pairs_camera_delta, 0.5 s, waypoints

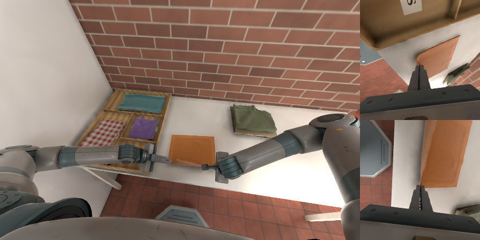R 196 261 718, 5 34 94, 13 -93 34, 3. L -64 233 744, 65 33 68, 13 -93 33, 3. Base. Head 8 50. Camera 1577, 0 -64 -77

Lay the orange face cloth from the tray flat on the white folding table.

R: position x=+1 y=+9 z=+0 rotation rx=+1.3 ry=-0.6 rz=-1.2 grip=+2 | L: position x=-2 y=+11 z=-5 rotation rx=+1.3 ry=-0.6 rz=-0.8 grip=-3 | base forward=+0 left=+0 turn_left=+0.0
